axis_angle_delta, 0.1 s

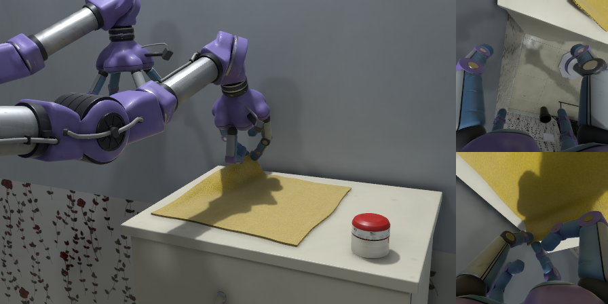R 901 -196 65, 39 7 -92, -19 98 0, 3, tips 0 -9 178, 34 0 132, -3 13 180, -34 0 132. L 772 70 159, 1 -3 -100, -32 -95 2, 195, tips 0 110 179, 110 0 179, 0 -110 179, -110 0 179. Camera -75 -865 404, 77 58 -27, 59 -80 -3

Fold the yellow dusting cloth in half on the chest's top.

right position: 1.1 -4.5 0.8; rotation: -0.34 -0.86 -0.38 2.1; gripper: 0.0; thumb: 0.0 0.3 -0.3; index: 0.0 0.0 0.0; middle: 0.3 -0.8 -0.4; ring: 0.0 -0.1 0.0
left position: 0.0 0.0 0.0
